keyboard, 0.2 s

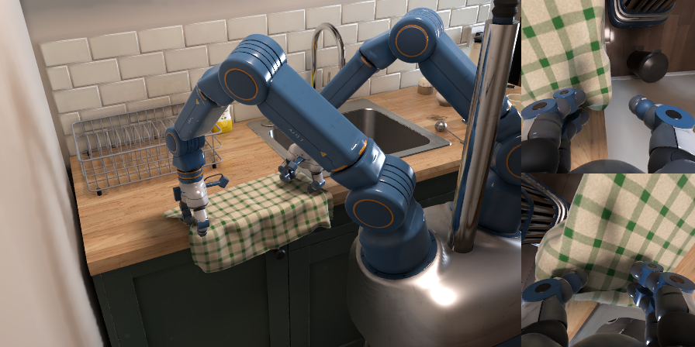R 81 663 1160, -19 97 14, -78 -24 58, 50, tips 0 -37 116, 15 36 117, -15 36 117. L -187 657 971, 3 100 -7, 39 -8 -92, 50, tips 0 37 116, 15 -36 117, -15 -36 117. Camera 1604, -2 48 88, 100 5 0

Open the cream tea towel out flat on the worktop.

L> d12 f7 w5
